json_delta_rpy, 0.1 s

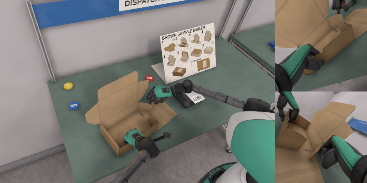R 582 -130 940, 26 46 -85, 35 77 53, 0, tips 21 44 81, 17 47 124, 6 43 74, -10 40 66, -22 39 60. L 437 59 913, 11 -1 -99, -99 5 -11, 0, tips 16 -41 123, 20 -53 126, 5 -52 124, -13 -50 122, -28 -49 109. Base. Camera 53 371 1834, 53 -41 -74, -55 -83 7

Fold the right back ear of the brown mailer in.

{"right": {"index": {"index_x": 0.6, "index_y": -1.5, "index_z": -0.4}}}
